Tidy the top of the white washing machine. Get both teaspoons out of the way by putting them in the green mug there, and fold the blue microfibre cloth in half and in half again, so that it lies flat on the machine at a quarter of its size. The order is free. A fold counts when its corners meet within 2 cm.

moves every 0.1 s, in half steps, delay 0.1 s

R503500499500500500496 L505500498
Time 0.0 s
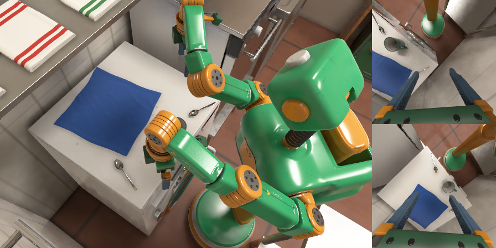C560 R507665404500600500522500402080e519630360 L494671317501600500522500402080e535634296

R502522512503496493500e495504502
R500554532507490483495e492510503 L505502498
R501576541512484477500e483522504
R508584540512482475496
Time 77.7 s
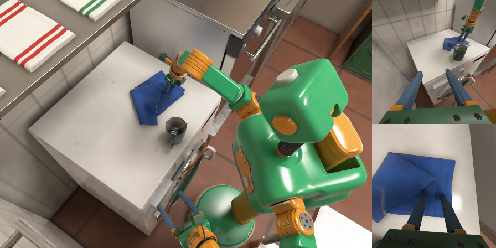C560 R495742433479597516570503572035e516648388 L500696304454553571584500554060e570668232

R496502494500500500490
R495502491500500500490
R495500491500500500490
R495500491500500500491
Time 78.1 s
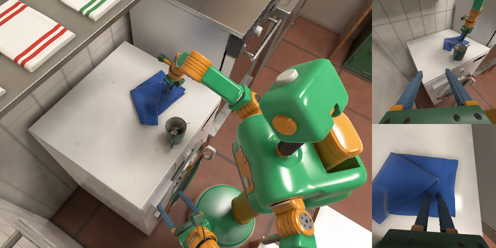C560 R494742432479597516570503572015e515648387 L500696304454553571584500554060e570668232

R495500491499500502492
R495500491
R495500491500500500495
hold
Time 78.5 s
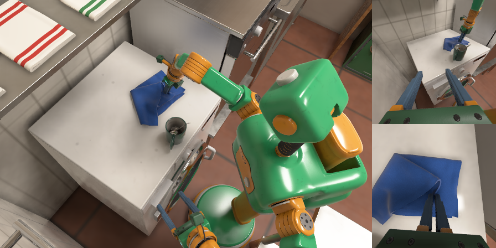C560 R492742430479597516570504572004e515648385 L500696304454553571584500554060e570668232

R501498498
R504488501
R506476502
R507466503
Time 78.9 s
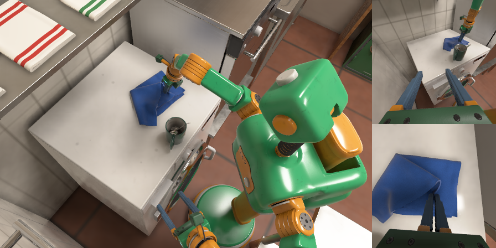C560 R492739430479597516570503572004e515647384 L500696304454553571584500554060e570668232

R507464505
R505476504
hold
hold
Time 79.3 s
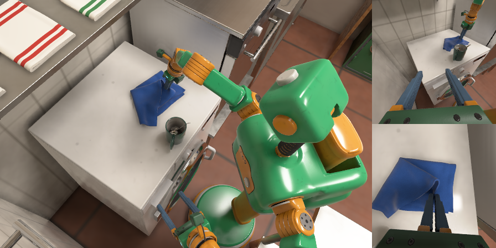C560 R493734431479597516570503572004e516645382 L500696304454553571584500554060e570668232

hold
hold
R506478502
R510462506
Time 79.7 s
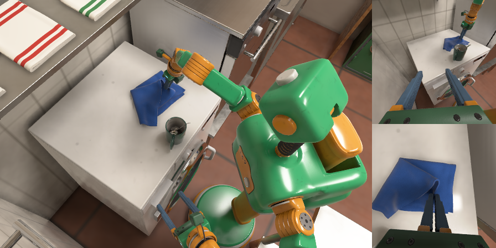C560 R493733431479597516570503572004e516645382 L500696304454553571584500554060e570668232

R516476513
R522500520
R522522522
R520534521
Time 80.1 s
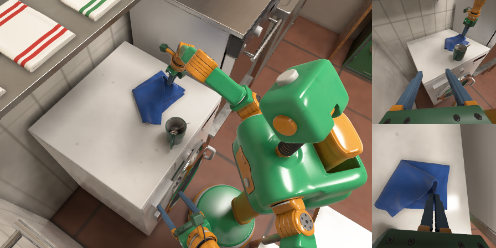C560 R496731434479597515569503572004e518643383 L500696303454553571584500554060e570668232

R517540517
R516538513
R510522506
R506506500
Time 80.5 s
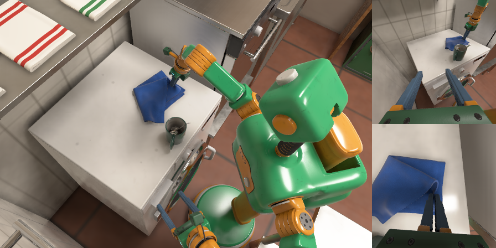C560 R499739438479597516570503572004e518646391 L500696304454553571584500554060e570668232

hold
hold
hold
R502508501503500499500
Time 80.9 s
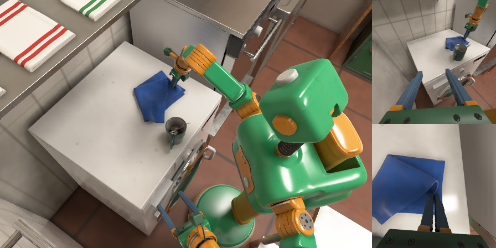C560 R499739438479597516570503572004e518646391 L500696304454553571584500554060e570668232

R504514501506500496512
R507510503e499504502
R510502508501500498513e503500508
R510498508500500500500
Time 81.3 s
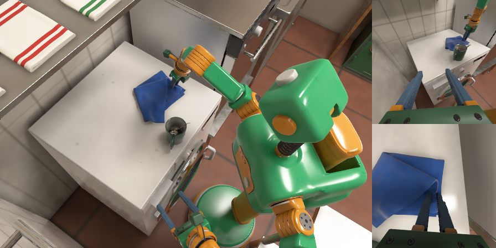C560 R500741438481597518570500572024e517647391 L500696304454553571584500554060e570668232

R510496508
R506490502
R504484500
R509490506
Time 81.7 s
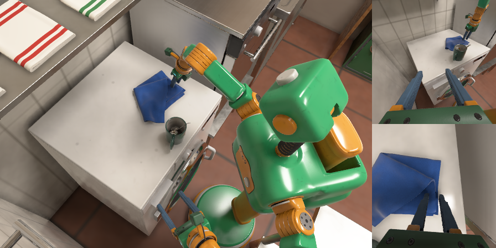C560 R501740440481597518570500572025e518647392 L500696304454553571584500554060e570668232

R514500512
R516508515
R514512512
R508508507
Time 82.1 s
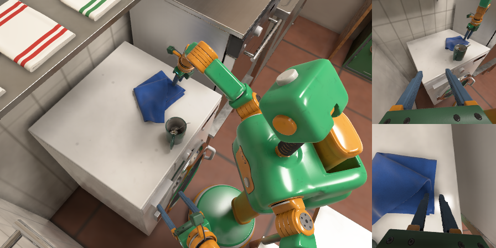C560 R504740442481597518570500572025e519647394 L500696304454553571584500554060e570668232

R504500501500500500504
R503478499
R503462499500504500510
R497468490500516500500
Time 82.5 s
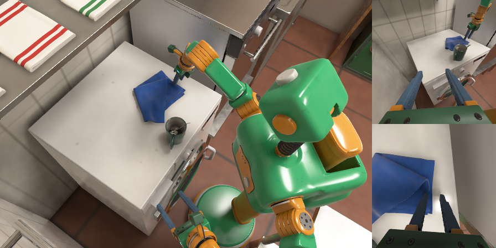C560 R504738443482597518570500572035e520646395 L500696304454553571584500554060e570668232

R490482481500530500505
R486490475500538500500
R484490474500538500505
R484490474500538500500
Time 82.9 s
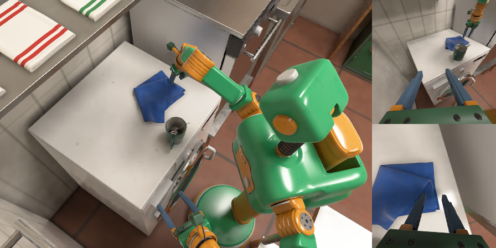C560 R502734439486597522584500555045e516646386 L500696304454553571584500554060e570668232

R486490475500538500506
R486490475500538500500
R486490475499538502505
R484490474499538502500
